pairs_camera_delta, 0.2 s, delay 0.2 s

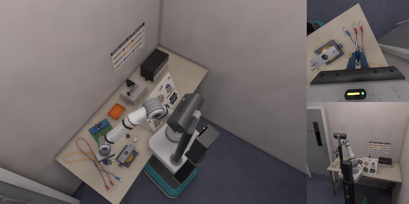R -312 394 1361, -12 69 72, -84 31 -44, 13. Base. Camera 1592, 3 -52 -85

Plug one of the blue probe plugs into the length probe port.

position x=-58 y=-82 z=-95 rotation rx=-8.4 ry=+7.2 rz=+30.4 grip=-13
